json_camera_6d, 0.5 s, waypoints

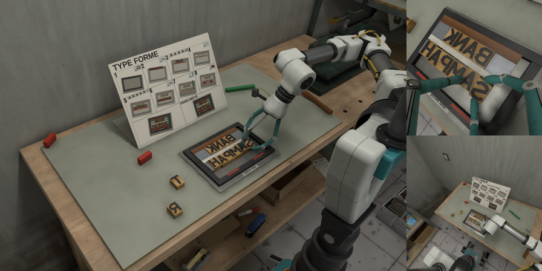R 152 28 1184, -49 72 49, 61 -11 78, 44, tips 0 -30 200, 24 14 199, -24 14 199. Base. Camera 854, 5 -74 -67
{"arm": {"position": [0.152, 0.028, 1.184], "rotation": [-0.617, -0.685, 0.388, 0.615, -0.111, 0.781], "gripper": 0.044, "thumb": [0.000, -0.030, 0.200], "index": [0.024, 0.014, 0.199], "middle": [-0.024, 0.014, 0.199]}, "base": [0.000, 0.000, 0.000]}

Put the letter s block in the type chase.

{"arm": {"position": [0.151, 0.028, 1.185], "rotation": [-0.617, -0.685, 0.388, 0.614, -0.111, 0.782], "gripper": 0.036, "thumb": [0.000, -0.036, 0.200], "index": [0.018, 0.018, 0.196], "middle": [-0.018, 0.019, 0.196]}, "base": [0.000, 0.000, 0.000]}
